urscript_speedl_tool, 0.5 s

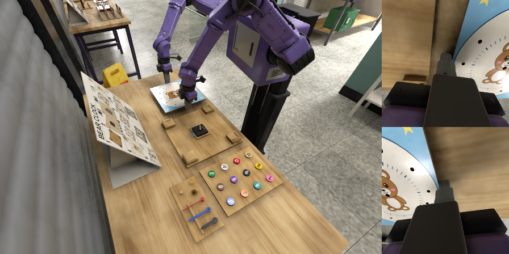R -151 613 958, 5 99 -9, -47 10 88, 0. L -25 614 727, -4 100 8, -47 -9 88, 0. Base. Camera 646, -1 73 69, 100 2 0

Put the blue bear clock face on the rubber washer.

speedl(in_tool([0.000, -0.019, -0.063, 0.00, 0.00, 0.00]), a=5) # right
rq_move(255) # right
speedl(in_tool([0.004, 0.009, -0.062, 0.00, 0.00, 0.00]), a=5) # left
rq_move(255) # left
set_base([0.000, 0.000, 0.000])
